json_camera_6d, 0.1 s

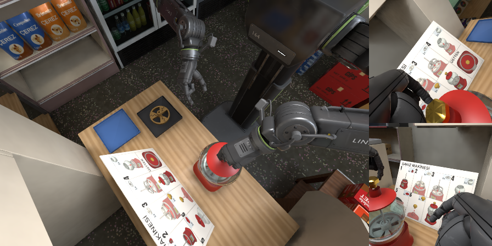R 45 -96 592, 48 70 53, -67 68 -30, 37, tips 12 5 104, 12 74 106, 6 36 62, -9 34 55, -18 32 50. L 127 92 500, 3 40 91, 94 -33 11, 17, tips 13 -19 104, 12 -60 105, 5 -37 53, -9 -36 47, -18 -35 43. Base. Camera 1667, -1 -40 -92
{"right": {"position": [0.045, -0.096, 0.592], "rotation": [0.566, 0.214, -0.796, -0.672, 0.680, -0.295], "gripper": 0.037, "thumb": [0.012, 0.005, 0.104], "index": [0.012, 0.074, 0.106], "middle": [0.006, 0.036, 0.062], "ring": [-0.009, 0.034, 0.055], "little": [-0.018, 0.032, 0.050]}, "left": {"position": [0.127, 0.092, 0.500], "rotation": [-0.348, -0.853, 0.388, 0.937, -0.331, 0.113], "gripper": 0.017, "thumb": [0.013, -0.019, 0.104], "index": [0.012, -0.060, 0.105], "middle": [0.005, -0.037, 0.053], "ring": [-0.009, -0.036, 0.047], "little": [-0.018, -0.035, 0.043]}, "base": [0.000, 0.000, 0.000]}

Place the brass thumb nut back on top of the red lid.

{"right": {"position": [0.045, -0.096, 0.592], "rotation": [0.567, 0.214, -0.796, -0.672, 0.680, -0.295], "gripper": 0.037, "thumb": [0.012, 0.005, 0.104], "index": [0.012, 0.074, 0.106], "middle": [0.006, 0.036, 0.062], "ring": [-0.009, 0.034, 0.055], "little": [-0.018, 0.033, 0.049]}, "left": {"position": [0.126, 0.093, 0.501], "rotation": [0.227, -0.893, 0.390, 0.974, 0.203, -0.103], "gripper": 0.002, "thumb": [0.014, -0.035, 0.100], "index": [0.015, -0.042, 0.100], "middle": [0.005, -0.037, 0.052], "ring": [-0.009, -0.036, 0.047], "little": [-0.018, -0.034, 0.044]}, "base": [0.000, 0.000, 0.000]}
